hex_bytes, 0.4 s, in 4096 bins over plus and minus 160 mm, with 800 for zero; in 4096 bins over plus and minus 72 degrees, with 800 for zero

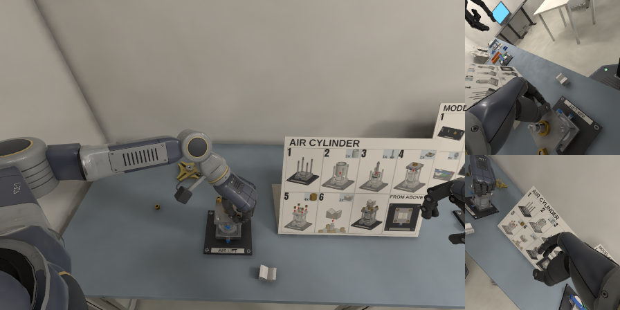R 379 378 201, 0 100 0, -26 0 97, 34, tips 15 22 125, 23 71 125, 6 71 125, -10 41 66, -21 39 60. L 15 540 306, 0 100 0, -93 0 38, 0, tips 22 -45 122, 16 -56 124, 6 -43 69, -10 -40 61, -21 -39 55. Base. Head 15 45. Camera 668, 0 71 71, 100 0 0

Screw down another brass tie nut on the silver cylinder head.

8007FC7FF800800800A518008008008008008008008008008008008008008008007FD7F780180080983AFFF7F682A80E7F67D28118017F37EC7F97ED7FA7FA7FF7EB800800800800800
